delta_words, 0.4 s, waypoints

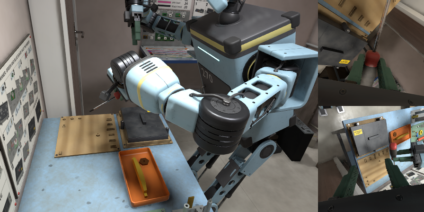R -73 236 977, 13 85 -51, 23 -53 -82, 54. L -106 377 755, -18 73 66, -64 -59 48, 26. Base. Camera 1399, 4 48 88, 100 -9 0

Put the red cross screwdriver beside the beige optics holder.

R right 1 up 2 away 4 tipaway 0 L left 23 down 13 near 35 tipnear 14 cw 30 tipleft 21 close 26 B500500500
